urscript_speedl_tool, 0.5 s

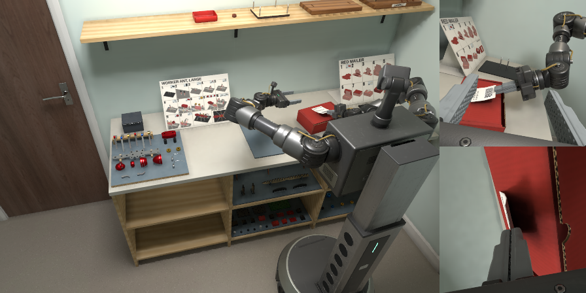R 654 1117 1571, -36 45 82, 18 89 -41, 0. L 407 948 1478, 95 5 30, 30 0 -95, 80. Base. Camera 2037, 0 66 75, 100 0 0

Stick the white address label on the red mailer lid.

speedl(in_tool([0.001, 0.025, 0.006, 0.00, 0.00, 0.00]), a=5) # right
rq_move(254) # right
speedl(in_tool([0.000, 0.000, 0.000, 0.00, 0.00, 0.00]), a=5) # left
rq_move(70) # left
set_base([0.000, 0.000, 0.000])
